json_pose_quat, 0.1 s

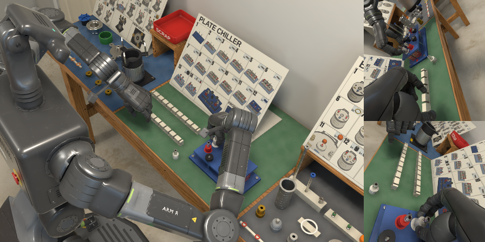R 491 -160 87, 1 2 -100, 30 95 2, 12, tips 15 32 124, 24 59 126, 6 58 125, -10 43 56, -22 42 51. L 350 70 89, 18 7 -98, -39 92 -1, 23, tips 15 -20 125, 15 -74 126, 6 -43 74, -10 -40 66, -21 -39 60. Base. Camera -105 -747 1103, 41 53 -75, 79 -61 0
{"right": {"position": [0.491, -0.160, 0.087], "rotation": [0.006, 0.150, 0.989, 0.009], "gripper": 0.012, "thumb": [0.015, 0.032, 0.124], "index": [0.024, 0.059, 0.126], "middle": [0.006, 0.058, 0.125], "ring": [-0.010, 0.043, 0.056], "little": [-0.022, 0.042, 0.051]}, "left": {"position": [0.350, 0.070, 0.089], "rotation": [0.094, -0.198, 0.975, 0.017], "gripper": 0.023, "thumb": [0.015, -0.020, 0.125], "index": [0.015, -0.074, 0.126], "middle": [0.006, -0.043, 0.074], "ring": [-0.010, -0.040, 0.066], "little": [-0.021, -0.039, 0.060]}, "base": [0.000, 0.000, 0.000]}

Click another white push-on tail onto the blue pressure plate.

{"right": {"position": [0.491, -0.160, 0.085], "gripper": 0.001, "thumb": [0.016, 0.048, 0.119], "index": [0.022, 0.049, 0.122], "middle": [0.006, 0.051, 0.122], "little": [-0.021, 0.041, 0.052]}, "left": {"index": [0.015, -0.073, 0.126]}}
